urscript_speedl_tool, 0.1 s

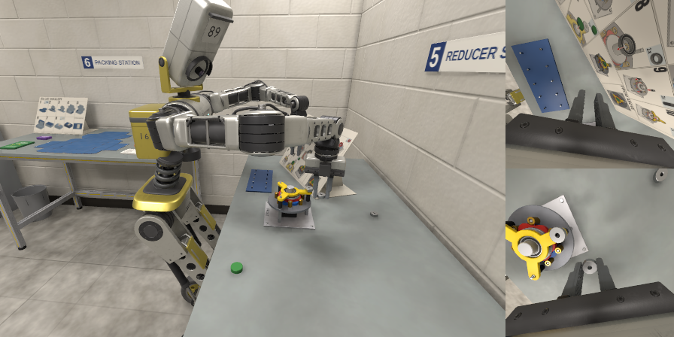R 215 357 670, 0 100 -1, 96 0 -26, 25. L 190 337 1014, 0 100 0, 88 0 -48, 18. Base. Camera 485, 0 38 93, 100 -1 0

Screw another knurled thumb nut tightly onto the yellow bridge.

speedl(in_tool([0.071, -0.071, -0.032, -0.01, 0.01, -1.67]), a=5) # right
rq_move(222) # right
speedl(in_tool([0.000, 0.000, 0.000, 0.00, 0.00, 0.00]), a=5) # left
rq_move(212) # left
set_base([0.000, 0.000, 0.00])
